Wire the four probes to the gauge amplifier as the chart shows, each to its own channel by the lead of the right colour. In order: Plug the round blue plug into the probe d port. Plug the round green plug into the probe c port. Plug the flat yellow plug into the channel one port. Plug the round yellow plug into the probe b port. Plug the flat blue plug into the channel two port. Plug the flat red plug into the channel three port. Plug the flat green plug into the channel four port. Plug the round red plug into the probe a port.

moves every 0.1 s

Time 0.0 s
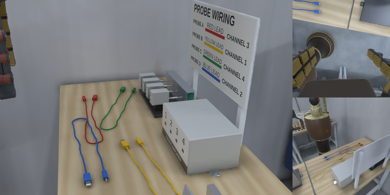C524 R444543357500600500544500410132e376402394

R498498501500500500460
R500503505500501500460
R503510511500502500460
R508521521500509500500
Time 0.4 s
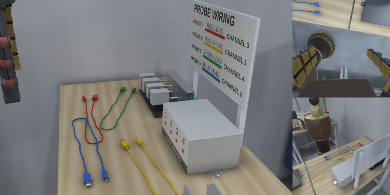C524 R445545359499600500543500410130e378403394

R513532531500521499460
R516540538500531499460
R517543542500538499460
R517544543500541499460
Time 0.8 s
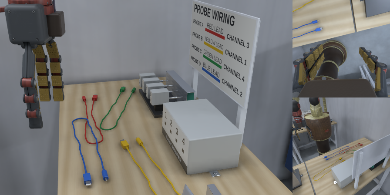C524 R453564376499600499496499400093e390411397

R517544543500542499460
R517544542501542499460
R517544542501542499460
R517545542501542499463
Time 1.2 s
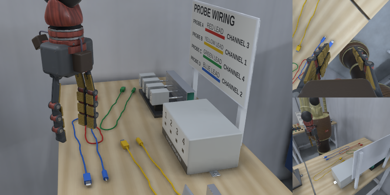C524 R461583393499600499439499421059e404423403

R517546542500542499500
R515546539500540498500
R513546534501536498500
R509542526501527498500
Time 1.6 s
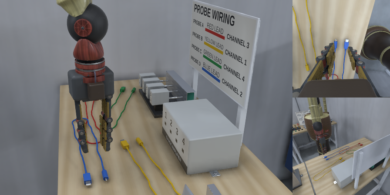C524 R468603408499600500407499464036e417439411

R507536518501516499500
R504527511501508499500
R502518507
R500509503
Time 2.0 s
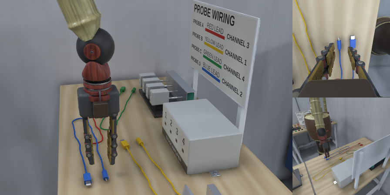C524 R470614413499600500403499474036e423449414

hold
hold
hold
hold
R499499501
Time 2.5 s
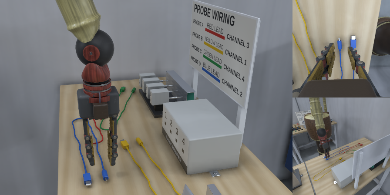C524 R470614413500600500403500474036e424450414

hold
R498497501
hold
R498497501
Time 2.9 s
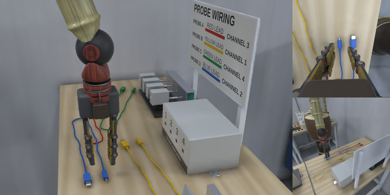C524 R470614413500600500403500474036e424450414

hold
hold
R499499501499500500491
R499501501
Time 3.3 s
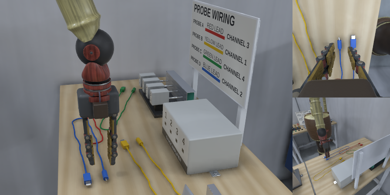C524 R470614413499600500403499474036e424450414

R500503502
R500503503
R500503503
R500503503500500499500
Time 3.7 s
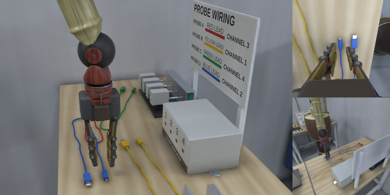C524 R470616414499600500403499474027e425452415

R500503503
R500503503
R499504502
R499505501
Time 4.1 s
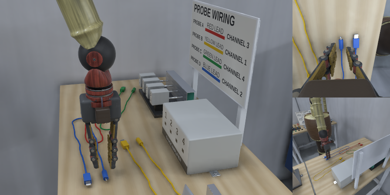C524 R471618415500600500403500474027e425454416

R499504501
R499504501
R499504501
R498504500
